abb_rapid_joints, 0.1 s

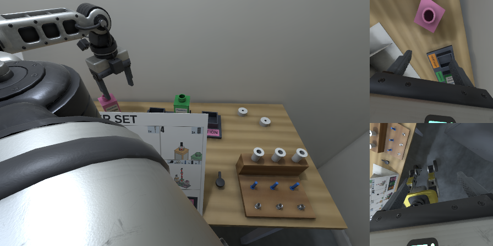R joints 123 51 -81 125 -52 104 -99, 276 -170 404, 0 0 -100, 0 -100 0, 110. L joints 89 119 -94 108 -91 85 -88, 202 563 181, 0 0 -100, 98 22 0, 84. Torso joints 481. Base. Head 52 49. Camera 88 61 532, 41 52 -75, 78 -62 0
T_ROB_R: MoveAbsJ [123.4,50.6,-81.2,125.3,-51.8,104.3,-98.6], vmax, fine, tool0;
T_ROB_R: g_MoveTo 110.0;
T_ROB_L: MoveAbsJ [89.3,118.7,-94.4,108.3,-91.0,85.2,-87.7], vmax, fine, tool0;
T_ROB_L: g_MoveTo 84.5;
Set_torso [481.3];
Set_base [0.0,0.0,0.0];
Set_head [51.5,48.7];

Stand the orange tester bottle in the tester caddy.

T_ROB_R: MoveAbsJ [123.3,50.7,-81.3,125.5,-52.0,104.2,-98.6], vmax, fine, tool0;
T_ROB_L: MoveAbsJ [90.0,124.4,-95.0,104.4,-91.0,85.3,-83.3], vmax, fine, tool0;
Set_torso [482.4];
Set_base [-0.2,0.0,0.0];
Set_head [51.4,48.6];
